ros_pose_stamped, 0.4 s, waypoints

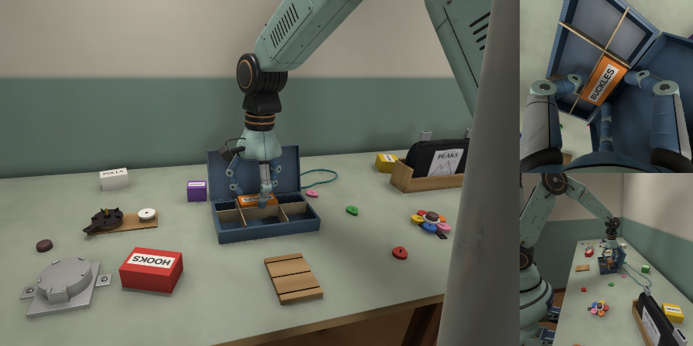R 451 116 50, -4 1 -100, 100 -5 -4, 60, tips 0 -38 146, 33 19 147, -33 19 147. Base. Camera -95 313 386, 84 -31 -44, -33 -94 4
pose: {position: {x: 0.4515, y: 0.1160, z: 0.0501}, orientation: {x: -0.724, y: -0.689, z: 0.011, w: 0.020}}
gripper: {position: 0.0604}
thumb: {thumb_x: 0.0000, thumb_y: -0.0384, thumb_z: 0.1465}
index: {index_x: 0.0331, index_y: 0.0191, index_z: 0.1466}
middle: {middle_x: -0.0330, middle_y: 0.0189, middle_z: 0.1467}
base: {forward: 0.0000, left: 0.0000, turn_left: 0.000}

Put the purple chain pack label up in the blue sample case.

pose: {position: {x: 0.4409, y: 0.1294, z: 0.0869}, orientation: {x: -0.724, y: -0.689, z: 0.015, w: 0.021}}
gripper: {position: 0.0600}
index: {index_x: 0.0327, index_y: 0.0187, index_z: 0.1463}
middle: {middle_x: -0.0337, middle_y: 0.0190, middle_z: 0.1468}
base: {forward: -0.0003, left: 0.0001, turn_left: 0.000}
